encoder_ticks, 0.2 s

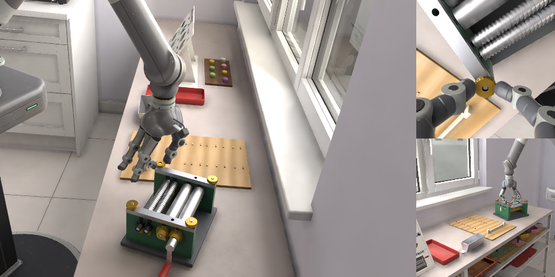R joints -55 35 -31 116 17 43 111, 479 236 153, 0 -1 -100, -43 -90 0, 22, tips 0 -24 176, 30 99 174, 0 21 178, -30 103 174. Torso joints 780. Base. Camera 961 -597 858, -32 78 -54, 89 44 10
1419,2444,1700,3367,2246,2532,3306,22,0,-24,176,30,99,174,0,21,178,-30,103,174,780,0,0,2048

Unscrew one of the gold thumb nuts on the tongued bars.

1459,2431,1747,3368,2204,2519,3164,7,0,-14,172,30,95,176,0,4,171,-30,109,170,781,0,0,2048
